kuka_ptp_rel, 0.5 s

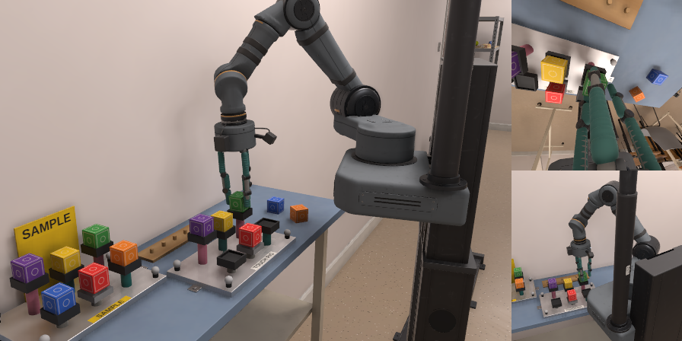R joints 56 -91 30 114 -11 47 -25, 406 48 121, -7 -4 -100, 72 -69 -3, 46. Torso joints 793. Base. Camera 46 1133 543, 27 -92 -29, -96 -28 0

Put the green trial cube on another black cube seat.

PTP_REL {A1 3.17, A2 -3.21, A3 -0.61, A4 2.96, A5 1.81, A6 -7.20, A7 2.54}
GRIP(37.0)
